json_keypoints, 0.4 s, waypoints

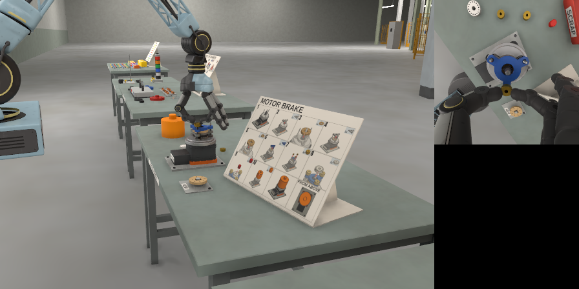R 680 151 163, 0 0 -100, 80 -60 0, 14, tips 0 -20 159, 30 98 175, 0 18 161, -30 103 174. Base. Camera 186 -1097 472, 40 87 -28, 91 -42 0
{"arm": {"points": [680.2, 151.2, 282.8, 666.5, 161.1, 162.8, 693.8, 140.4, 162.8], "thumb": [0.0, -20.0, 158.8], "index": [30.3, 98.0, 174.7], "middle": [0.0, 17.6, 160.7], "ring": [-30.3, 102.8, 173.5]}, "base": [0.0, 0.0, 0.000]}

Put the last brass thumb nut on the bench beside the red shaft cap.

{"arm": {"points": [679.9, 150.7, 296.8, 672.1, 156.2, 176.7, 688.1, 144.1, 176.8], "thumb": [0.0, -2.3, 147.4], "index": [30.3, 95.1, 175.9], "middle": [0.0, -10.3, 142.9], "ring": [-30.3, 107.9, 170.0]}}
